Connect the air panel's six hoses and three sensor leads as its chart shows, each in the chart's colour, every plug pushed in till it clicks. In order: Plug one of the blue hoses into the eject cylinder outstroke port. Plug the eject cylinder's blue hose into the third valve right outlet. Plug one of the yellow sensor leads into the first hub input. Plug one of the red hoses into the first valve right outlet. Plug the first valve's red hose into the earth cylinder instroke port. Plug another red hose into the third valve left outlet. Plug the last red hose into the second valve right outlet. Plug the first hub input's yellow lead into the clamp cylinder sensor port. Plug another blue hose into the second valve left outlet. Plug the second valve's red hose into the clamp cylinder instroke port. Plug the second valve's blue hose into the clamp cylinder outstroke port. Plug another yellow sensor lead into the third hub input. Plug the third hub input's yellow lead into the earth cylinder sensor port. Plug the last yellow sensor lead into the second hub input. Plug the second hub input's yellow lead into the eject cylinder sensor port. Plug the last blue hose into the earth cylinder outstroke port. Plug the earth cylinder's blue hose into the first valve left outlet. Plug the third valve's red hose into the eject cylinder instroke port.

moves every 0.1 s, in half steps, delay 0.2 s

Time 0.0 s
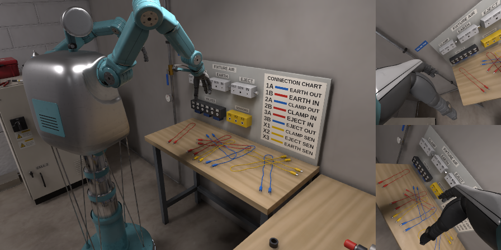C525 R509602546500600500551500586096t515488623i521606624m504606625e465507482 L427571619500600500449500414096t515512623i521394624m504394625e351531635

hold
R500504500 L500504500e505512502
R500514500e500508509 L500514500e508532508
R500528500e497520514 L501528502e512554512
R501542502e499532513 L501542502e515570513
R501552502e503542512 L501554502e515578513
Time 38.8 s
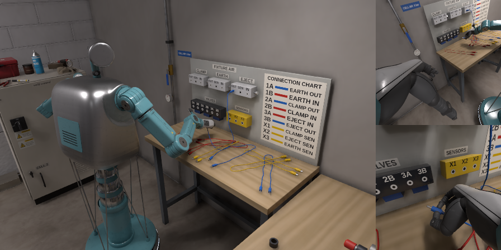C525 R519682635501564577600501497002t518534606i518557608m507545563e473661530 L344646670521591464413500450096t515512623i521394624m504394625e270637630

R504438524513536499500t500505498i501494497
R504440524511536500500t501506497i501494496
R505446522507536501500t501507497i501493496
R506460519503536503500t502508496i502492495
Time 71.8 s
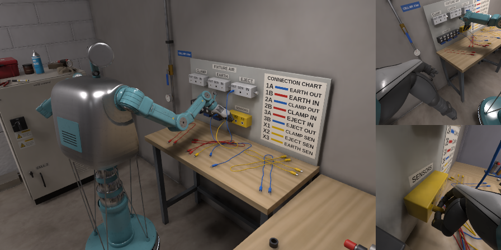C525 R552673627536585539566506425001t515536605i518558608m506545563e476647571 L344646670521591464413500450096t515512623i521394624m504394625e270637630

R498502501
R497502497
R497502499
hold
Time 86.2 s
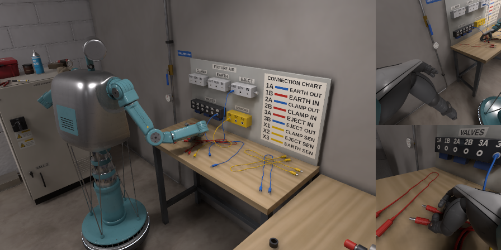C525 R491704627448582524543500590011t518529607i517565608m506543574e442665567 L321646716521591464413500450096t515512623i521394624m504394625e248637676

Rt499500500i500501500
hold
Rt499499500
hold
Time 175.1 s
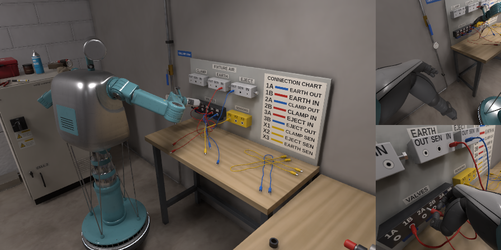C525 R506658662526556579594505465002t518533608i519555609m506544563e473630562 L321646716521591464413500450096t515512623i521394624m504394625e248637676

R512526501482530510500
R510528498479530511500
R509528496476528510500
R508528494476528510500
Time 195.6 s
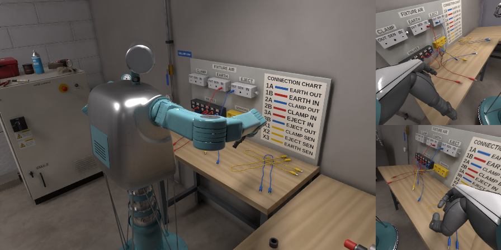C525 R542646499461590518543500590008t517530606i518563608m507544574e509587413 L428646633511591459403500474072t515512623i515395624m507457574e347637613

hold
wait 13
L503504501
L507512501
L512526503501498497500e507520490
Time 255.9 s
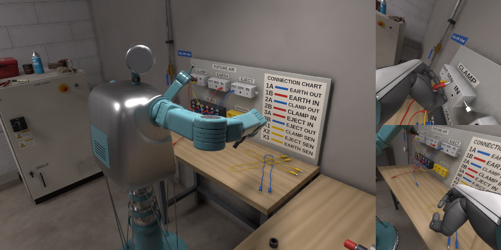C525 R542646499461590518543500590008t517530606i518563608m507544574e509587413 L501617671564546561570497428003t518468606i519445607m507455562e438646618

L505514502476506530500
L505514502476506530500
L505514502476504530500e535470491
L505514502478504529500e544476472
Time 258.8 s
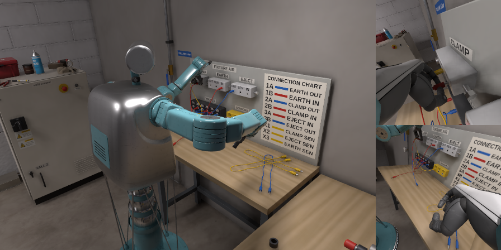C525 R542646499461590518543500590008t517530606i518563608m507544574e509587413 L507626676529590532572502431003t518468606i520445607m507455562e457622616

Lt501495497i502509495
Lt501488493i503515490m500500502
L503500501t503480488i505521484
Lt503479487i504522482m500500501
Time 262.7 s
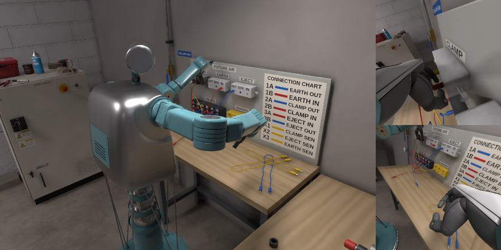C525 R542646499461590518543500590008t517530606i518563608m507544574e509587413 L510626678529590532572502431012t517472607i518436608m507455568e456618618

Lt500499500e477478532
Le476476530
Le478472529
Le479470527
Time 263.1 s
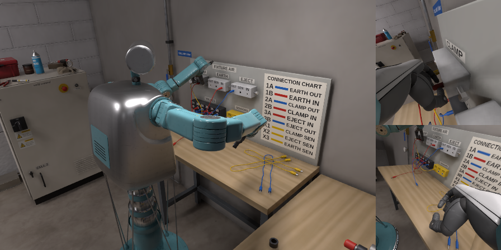C525 R542646499461590518543500590008t517530606i518563608m507544574e509587413 L510626678529590533572502431008t517469606i518437608m507457574e452614625

Le482468523
Le482468519
Le484464518
Lm499500501e483460516
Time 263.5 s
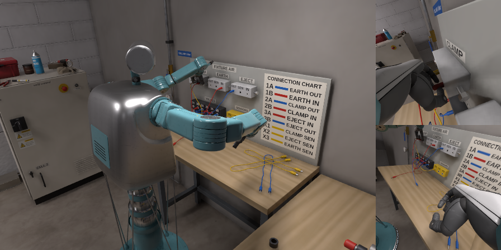C525 R542646499461590518543500590008t517530606i518563608m507544574e509587413 L510626678529590533572502431008t517469606i518437608m507457574e448608630

L500500500e486460513
Le487460510
Le486458508
Le493456505
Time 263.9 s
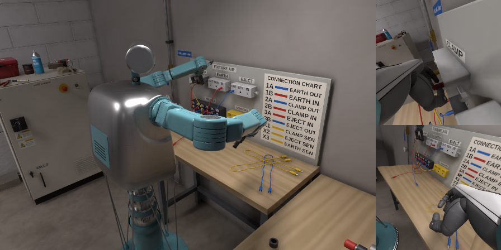C525 R542646499461590518543500590008t517530606i518563608m507544574e509587413 L510626678529590533572502431008t517469606i518437608m506457574e445599633

Le492458501
Le495456498
Lt500502500i500498500m501500500e496456495
L499496498t500503500
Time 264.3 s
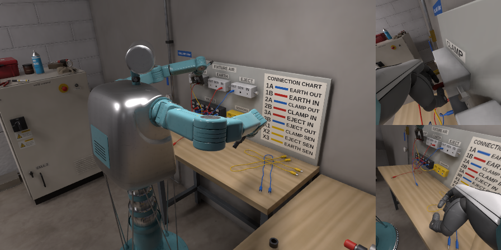C525 R542646499461590518543500590008t517530606i518563608m507544574e509587413 L510626678529590533572502431008t517469606i518437608m506457575e443590633

L497492497
L491486495
L487480490
L480480480500504500500e473482514
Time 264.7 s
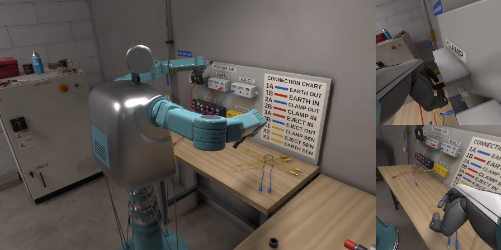C525 R542646499461590518543500590008t517530606i518563608m507544574e509587413 L510625677529590532572502431011t517472606i518435608m507457575e442586633

L475482472500510500500e463480520
L466488462498516501500
L458496453497520503500
L451506443497528503500
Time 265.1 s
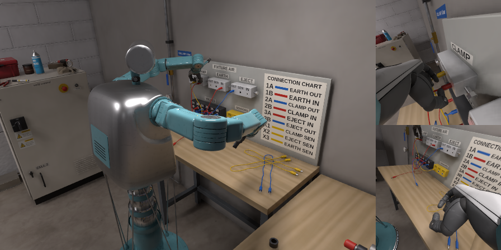C525 R542646499461590518543500590008t517530606i518563608m507544574e509587413 L505621673531590531569502427011t517472606i518435608m507457575e434583637

L447514434497534503500
L451524428497536503500e431502526
L457532427497538503500
L471540428495538504500
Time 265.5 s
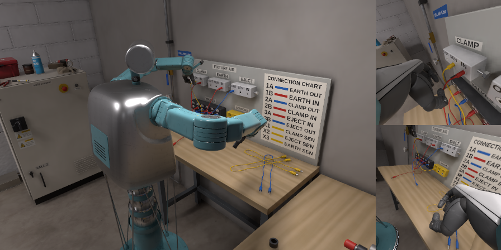C525 R542646499461590518543500590008t517530606i518563608m507544574e509587413 L495622660535591523552502415011t517472606i518435608m507457575e420584644

L481546427495538504500
L492554427498538505500
L501558428498540505500
L507562427497540503500e505522502
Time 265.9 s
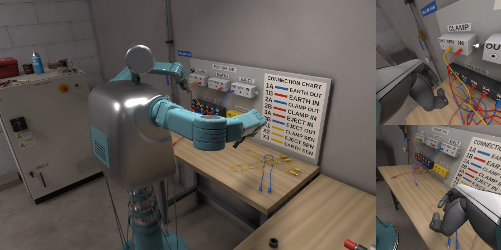C525 R542646499461590518543500590008t517530606i518563608m507544574e509587413 L489631644537592512527502404011t517472606i518435608m507457575e414587646

L508564429497538503500e513520499
L508564429499538503500
L510564428500538504500
L510564428500538504500
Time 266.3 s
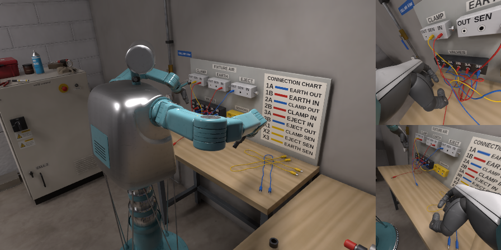C525 R542646499461590518543500590008t517530606i518563608m507544574e509587413 L491644629536593501499502400011t517472606i518435608m507457575e416592646

L510564428499538503500
L510564428499538503500
L510564428500538504500
L512562432500538504500
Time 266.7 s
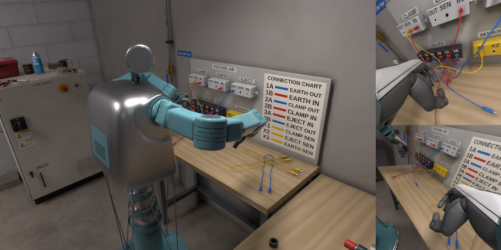C525 R542646499461590518543500590008t517530606i518563608m507544574e509587413 L492658613533594492471501404011t517472606i518435608m507457575e422600645

L513560435501538502500
L522556447501540502500
L533552461502540504500
L548548481502538504500e521506493
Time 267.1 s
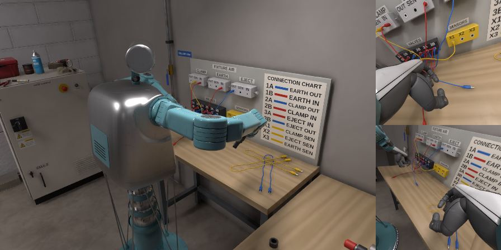C525 R542646499461590518543500590008t517530606i518563608m507544574e509587413 L495671598527595484446501416011t517472606i518435608m507457575e428607642

L558542499501536502500
L561536515501532502500
L559536525501528502500
L549540527500522500500
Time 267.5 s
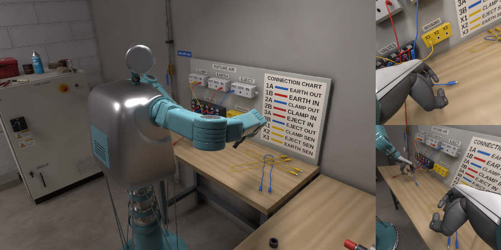C525 R542646499461590518543500590008t517530606i518563608m507544574e509587413 L505681595519596479425500434011t517472606i518435608m507457575e432609640

L537542525500516500500e510510493
L520540520502510499500e508512494
L507534512
L499528507
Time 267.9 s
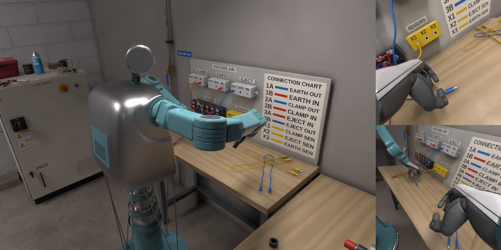C525 R542646499461590518543500590008t517530606i518563608m507544574e509587413 L514689599514596477416499446011t517472606i518435608m507457575e435611638

L500518504
L500510504
hold
L500500500
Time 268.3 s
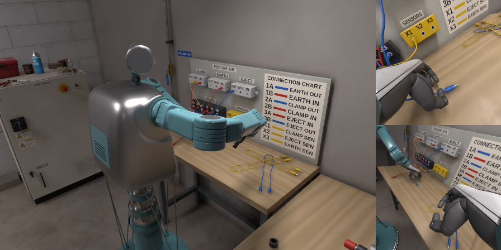C525 R542646499461590518543500590008t517530606i518563608m507544574e509587413 L514695601515596477416500447011t517472606i518435608m507457575e435614638

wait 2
L502504495
L506510489500502500500
L511518484
L514522481
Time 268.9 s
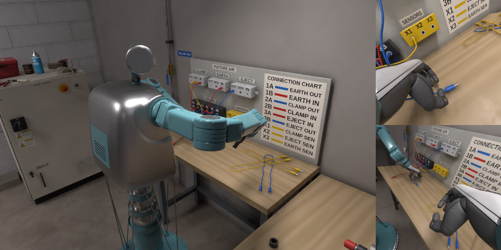C525 R542646499461590518543500590008t517530606i518563608m507544574e509587413 L514695600515596477416500446011t517472606i518435608m507457575e435615637

L509524485
L504524489
L499524498501500502500
L499522503e504508494
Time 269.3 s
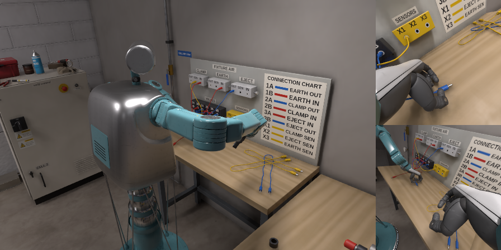C525 R542646499461590518543500590008t517530606i518563608m507544574e509587413 L516700597514596477415500447011t517472606i518435608m507457575e438620635

L499518503e503506497
L498512501e499506498
L498508501e497504499
L501502502
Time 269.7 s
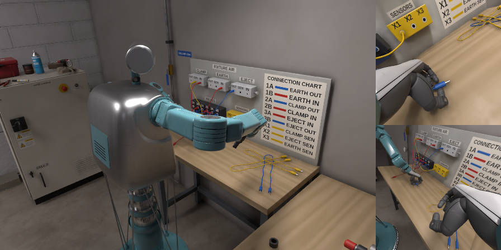C525 R542646499461590518543500590008t517530606i518563608m507544574e509587413 L516704597514597478415500447011t517472606i518435608m507457575e438621634

hold
L500500500
hold
Lt500495500i500505500
hold
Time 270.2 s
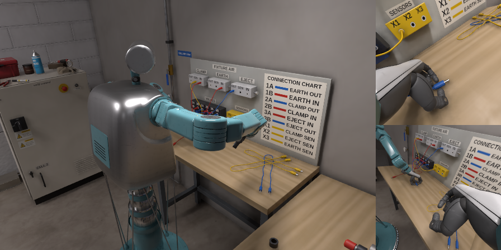C525 R542646499461590518543500590008t517530606i518563608m507544574e509587413 L516705597514597478415500447011t517472606i518435608m507457575e438621633

Li500505500
Li501505500
Lt500498500i500505500
Li501505500
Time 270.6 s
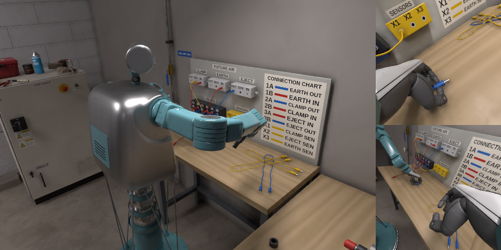C525 R542646499461590518543500590008t517530606i518563608m507544574e509587413 L516705597514597478415500447004t517467606i518440608m507457575e438621633

Lt500500499i500501499
Lt501497498i501504497m500500497
Lt501493496i501506495
Li501507496m500500497
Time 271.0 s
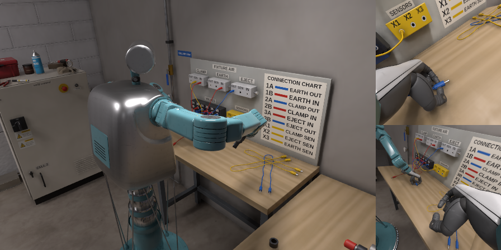C525 R542646499461590518543500590008t517530606i518563608m507544574e509587413 L516705597514597478415500447002t517467606i518443608m507457574e438621633

Lt501492497i502508497m500500497
Lm500500497
Lm500500497
Lm500500497
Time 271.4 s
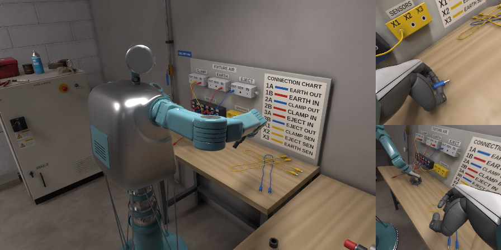C525 R542646499461590518543500590008t517530606i518563608m507544574e509587413 L516705597514597478415500447001t518466606i520444608m507456570e438621633

hold
Lt501492496i500509495m500500497
L500496500m500500497
L500492500499500498500m500500497
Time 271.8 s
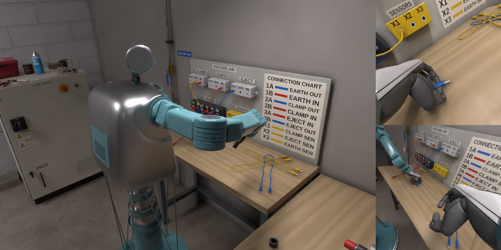C525 R542646499461590518543500590008t517530606i518563608m507544574e509587413 L516705597514597478415500447000t518465606i520444608m507456566e438621633

L499486503497500497500m500499498
L498478505494500496500
L497468508491500495500
L493460510488500492500
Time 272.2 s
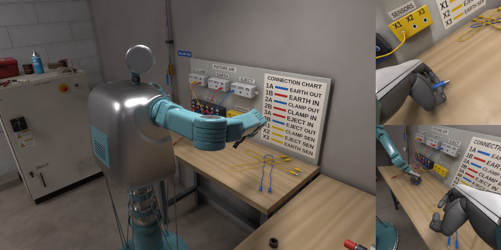C525 R542646499461590518543500590008t517530606i518563608m507544574e509587413 L516702598515596475415500447001t518465606i518444608m507456563e437620635

L485450511484496489500e457482527
L480442513481490486500e447482530
L473436512481486486500e439486529
L465432511481480486500e435488526
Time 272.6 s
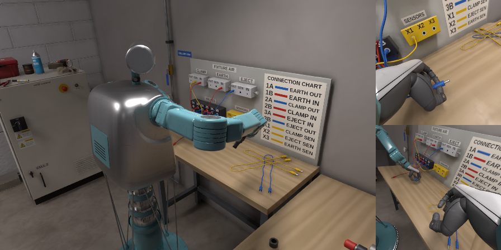C525 R542646499461590518543500590008t517530606i518563608m507544574e509587413 L514691600523591466417501444001t518465606i518444608m507455563e428617640

L457430512484474488500e435490522
L455430513486470489500e438490518
L456434519489466490500e443490514
L460436528489466490500
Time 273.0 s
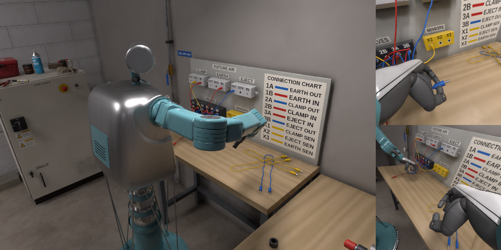C525 R542646499461590518543500590008t517530606i518563608m507544574e509587413 L506676602538584461428501430001t518465606i518444608m507455563e414614645

L463440540489466490500
L467444549491466489500
L471446559493464488500
L473446562493464488500e453480503
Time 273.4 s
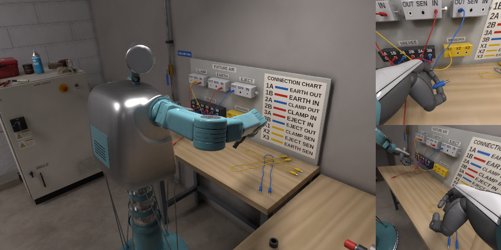C525 R542646499461590518543500590008t517530606i518563608m507544574e509587413 L498663610554578467448500415001t518465606i518444608m507455563e402612647

L473448564494466487500e455478502
L475448563494466487500
L475448563495466485500
L473446564495464485500
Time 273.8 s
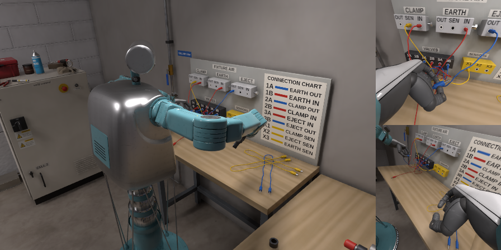C525 R542646499461590518543500590008t517530606i518563608m507544574e509587413 L493652624568571479471499404001t518465606i518444608m507455563e393608648

L473448564498464486500
L475448563498466486500
L477448562498466486500e481482497
L477446562500464485500e487480499
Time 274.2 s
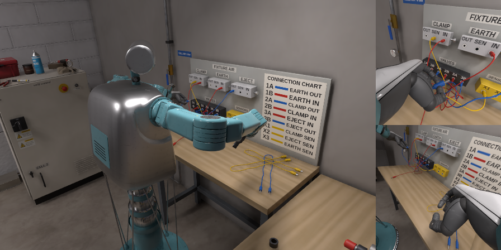C525 R542646499461590518543500590008t517530606i518563608m507544574e509587413 L488640638578562496496498400001t518465606i518444608m507455563e385606647

L475448563503464486500
L475448563503464486500
L477448562503464486500
L477448562503466486500
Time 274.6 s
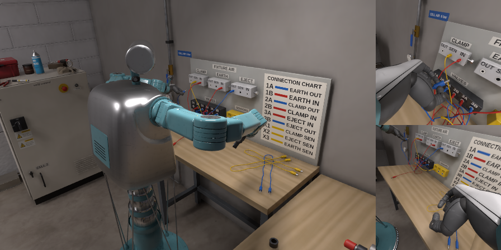C525 R542646499461590518543500590008t517530606i518563608m507544574e509587413 L483629652583553517521498402001t518465606i518444608m507455563e383603647

L476448561504466485500
L479448562507464486500
L484454564507464486500
L489462566507464486500e528488505
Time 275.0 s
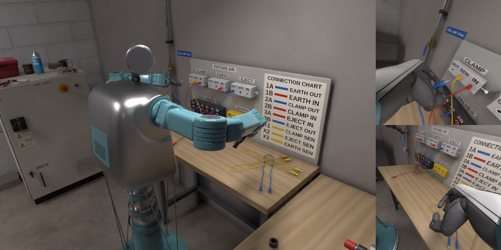C525 R542646499461590518543500590008t517530606i518563608m507544574e509587413 L478617666581544539545497411001t518465606i518444608m507455563e384601647

L497474567508464488500
L505486567509466490500
L515500565508470492500
L519510559504472494500
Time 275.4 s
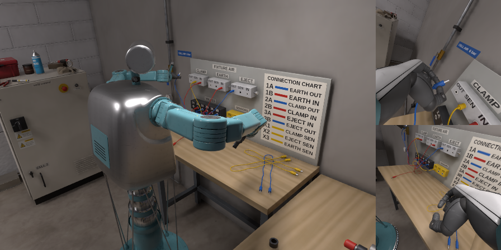C525 R542646499461590518543500590008t517530606i518563608m507544574e509587413 L477611681572534560565496424001t518465606i518444608m507455563e391600648

L519516548498480501500
L518518536492488506500
L516516521486496513500
L512516508479504518500
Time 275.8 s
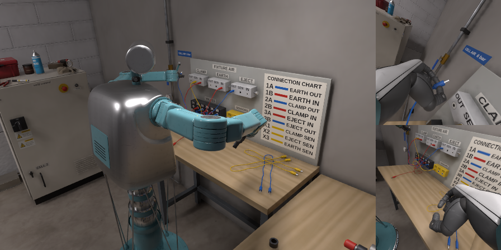C525 R542646499461590518543500590008t517530606i518563608m507544574e509587413 L481614692562535570576495435001t518465606i518444608m507455563e400602648

L511512500477508521500
L507512497473510523500
L509512496471512524500
L509514496471514524500
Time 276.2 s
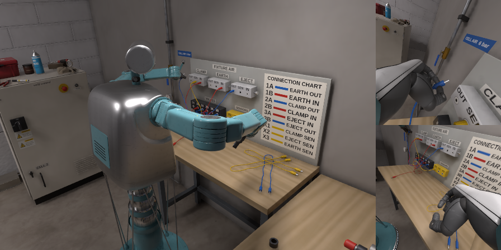C525 R542646499461590518543500590008t517530606i518563608m507544574e509587413 L483618692558554560574495433001t518465606i518444608m507455563e403600648

L509514496473512523500
L507512497473512523500
L509512496473512523500
L509514496475510522500i502510494m500499499
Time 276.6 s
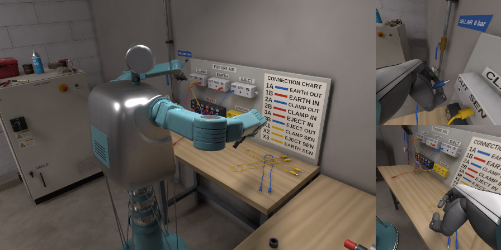C525 R542646499461590518543500590008t517530606i518563608m507544574e509587413 L485621691552574542569493427001t518465606i518444608m507455563e407598648

L507512497479508518500
L505508498482508514500
L504506498487506510500e512488497
L502504499492504508500
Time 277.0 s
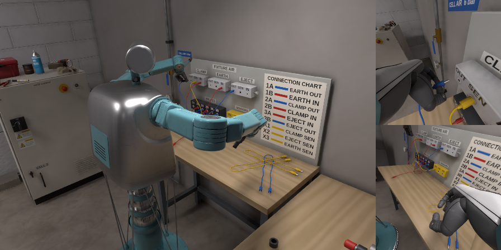C525 R542646499461590518543500590008t517530606i518563608m507544574e509587413 L486624689543586526565490424001t518465606i519444608m507455562e411596647

hold
hold
hold
hold
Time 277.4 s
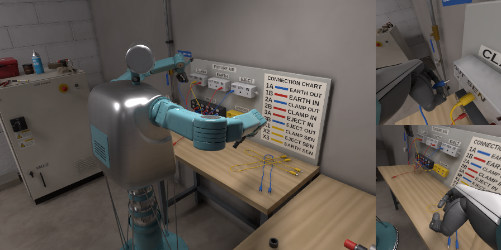C525 R542646499461590518543500590008t517530606i518563608m507544574e509587413 L486625689541589522564490423001t518465606i519444608m507454562e413595647

L507504506498498501500
L514506511498494501500
L520508515497492503500
L520508515497494503500
L515504513499496503500
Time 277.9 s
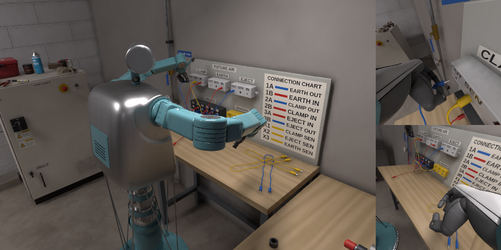C525 R542646499461590518543500590008t517530606i518563608m507544574e509587413 L489626691539589522566489426001t518465606i519444608m507454562e417595646

L511502510
L508500509
L508498508
L507496506
